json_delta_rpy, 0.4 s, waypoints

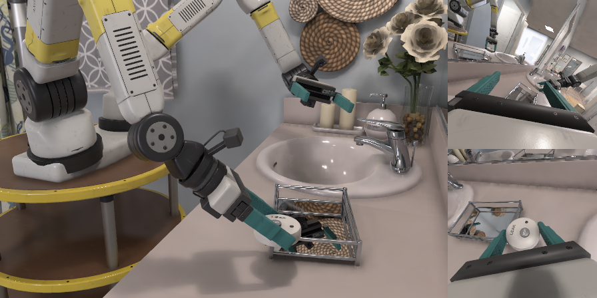R 627 -247 88, 66 39 -65, 51 -86 0, 78. L 639 177 225, 48 -87 -7, -83 -48 27, 110. Camera 780 -888 443, -35 88 -31, 93 36 0

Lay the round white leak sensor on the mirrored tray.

{"right": {"position": {"x": 31.1, "y": 152.2, "z": -4.1}, "rotation": {"roll": 0.1, "pitch": 0.0, "yaw": -4.2}, "grip": 0.60}, "left": {"position": {"x": 0.4, "y": 0.2, "z": -0.3}}}
